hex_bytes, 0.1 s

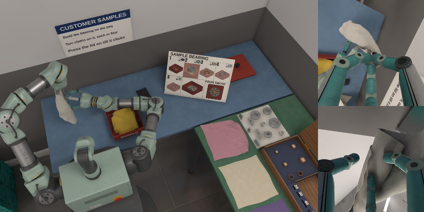R -522 1316 893, -99 0 16, -16 -1 -99, 51, tips 0 -33 147, 29 17 147, -29 17 147. L -511 1132 835, -32 89 31, -87 -41 27, 2, tips 0 10 144, 7 -3 143, -8 -4 143. Base. Camera 1560, 0 84 54, 100 -1 0

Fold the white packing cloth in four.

800800800800800800A50800800800800800800800800800800800800800800800FED800800800800800800800800800800800800
